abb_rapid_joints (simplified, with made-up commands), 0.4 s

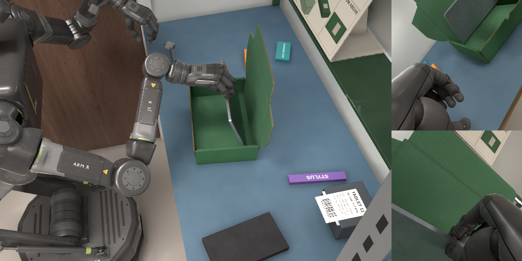R joints 61 12 -49 101 -13 -92 56, 629 -75 182, 54 -13 -83, 80 -20 56, 2, tips 15 34 124, 21 49 125, 5 53 123, -13 55 121, -27 51 109. L joints 32 39 4 131 62 -101 5, 422 249 153, 12 -7 -99, -84 52 -14, 24, tips 15 -27 124, 21 -66 125, 3 -66 125, -12 -67 121, -27 -69 109. Torso joints 230. Base. Camera 411 -875 1036, 9 62 -78, 98 -20 -4
T_ROB_R: MoveAbsJ [61.0,11.6,-49.3,100.5,-12.6,-92.0,55.9], v10, fine, tool0;
T_ROB_R: g_MoveTo 2.1;
T_ROB_R: Set_thumb [15.0,33.9,123.7];
T_ROB_R: Set_index [20.9,49.0,125.2];
T_ROB_R: Set_middle [4.5,52.9,122.8];
T_ROB_R: Set_ring [-12.5,55.1,120.6];
T_ROB_R: Set_little [-27.1,51.1,109.1];
T_ROB_L: MoveAbsJ [32.2,39.3,4.3,131.0,62.4,-100.6,5.2], v10, fine, tool0;
T_ROB_L: g_MoveTo 24.4;
T_ROB_L: Set_thumb [15.3,-26.9,124.4];
T_ROB_L: Set_index [20.7,-66.5,125.4];
T_ROB_L: Set_middle [3.5,-66.1,125.1];
T_ROB_L: Set_ring [-12.5,-66.8,121.4];
T_ROB_L: Set_little [-27.4,-68.9,109.0];
Set_torso [229.7];
Set_base [0.0,0.0,0.0];

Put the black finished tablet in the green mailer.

T_ROB_R: MoveAbsJ [58.3,12.6,-50.2,100.6,-14.3,-89.8,57.6], v60, fine, tool0;
T_ROB_R: g_MoveTo 0.0;
T_ROB_R: Set_thumb [17.0,42.9,121.7];
T_ROB_R: Set_index [19.9,41.0,122.2];
T_ROB_R: Set_middle [4.5,52.1,122.8];
T_ROB_R: Set_ring [-12.4,54.2,120.7];
T_ROB_R: Set_little [-27.1,50.1,109.1];
T_ROB_L: MoveAbsJ [32.1,39.3,4.3,131.1,62.3,-100.5,5.1], v10, fine, tool0;
T_ROB_L: g_MoveTo 24.0;
T_ROB_L: Set_thumb [15.4,-26.8,124.4];
T_ROB_L: Set_index [20.6,-65.7,125.2];
T_ROB_L: Set_middle [4.0,-67.1,125.5];
T_ROB_L: Set_ring [-12.5,-67.0,121.5];
T_ROB_L: Set_little [-27.5,-68.7,109.0];
Set_base [-0.1,0.0,0.0];
